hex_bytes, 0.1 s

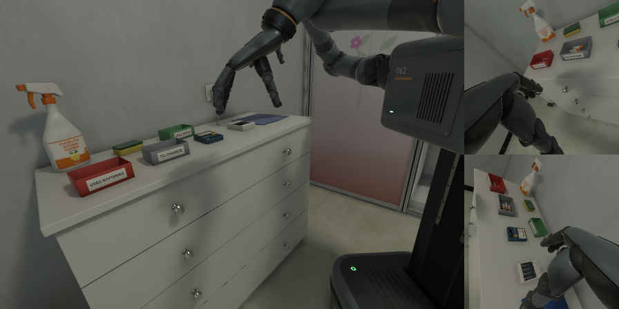R 138 -37 897, 0 100 0, -100 0 3, 96, tips 17 -13 122, 29 106 124, 6 107 125, -18 107 121. L 30 60 454, 0 100 0, 100 0 -3, 96, tips 17 13 122, 29 -106 123, 6 -107 125, -18 -107 121. Camera 390, -3 35 94, 100 9 0

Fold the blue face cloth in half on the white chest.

78F84185C80080080000080080D8008007F38008008008008007DA800800800800800800800000800800800800800800800800800800800800
